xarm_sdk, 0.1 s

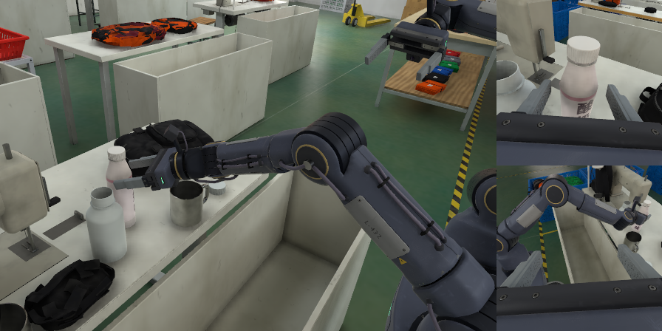R 348 -163 438, 21 86 -46, 97 -24 1, 110. L 802 192 150, 85 41 -31, 44 -90 0, 80. Camera 205 695 647, 41 -75 -52, -84 -53 9
right.set_servo_cartesian([348.1, -163.2, 438.3, 179.3, -62.5, 77.0])
right.set_gripper_position(850)
left.set_servo_cartesian([802.3, 192.1, 150.4, 179.6, -71.7, 26.3])
left.set_gripper_position(618)

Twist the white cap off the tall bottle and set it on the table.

right.set_servo_cartesian([347.8, -163.2, 438.4, 179.1, -62.5, 77.1])
left.set_servo_cartesian([826.4, 204.3, 130.6, 179.9, -76.3, 26.0])
